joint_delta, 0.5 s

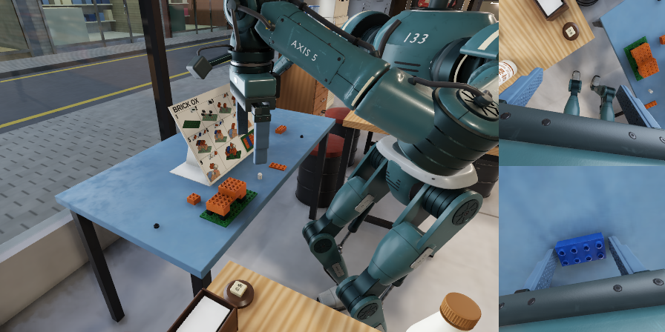R joints 57 84 -121 46 -38 46 -39, 195 -739 17, 0 -1 -100, -33 -94 1, 77. L joints 85 30 -61 84 82 -115 51, 512 169 359, 0 0 -100, 0 -100 0, 110. Torso joints 381. Base. Camera 633 614 575, -22 -84 -50, -97 26 0

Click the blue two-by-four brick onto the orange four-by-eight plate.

R501501499501499500500458
